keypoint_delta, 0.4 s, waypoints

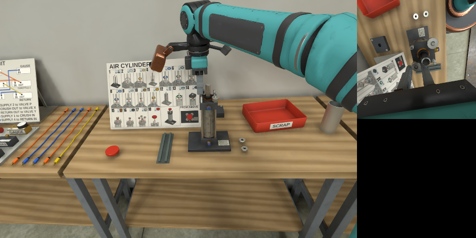R 47 312 645, 0 100 0, -5 0 -100, 24. Base. Camera 539, -5 56 83, 100 9 0

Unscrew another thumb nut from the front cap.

R502501504547500482452499515 B500500500
